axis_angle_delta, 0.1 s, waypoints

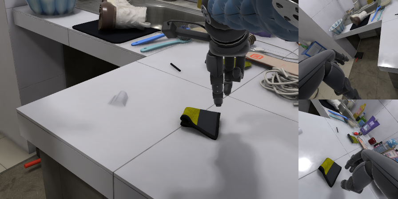R 311 -570 98, -4 -9 -99, 93 -38 0, 33, tips 17 22 124, 26 71 125, 6 72 125, -13 40 67. L 361 -41 186, 0 0 -100, -100 0 0, 96, tips 17 13 122, 29 -106 123, 6 -107 125, -18 -107 121. Camera -281 -376 409, 87 -8 -48, -7 -100 4

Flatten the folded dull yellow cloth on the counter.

right position: 0.5 0.5 -0.4; gripper: 3.1; thumb: 0.0 0.1 0.0; index: 0.0 0.0 0.0; middle: 0.0 -0.1 0.0; ring: 0.0 0.0 0.0
left position: 0.0 0.0 0.0; rotation: 0.73 0.69 -0.03 0.1
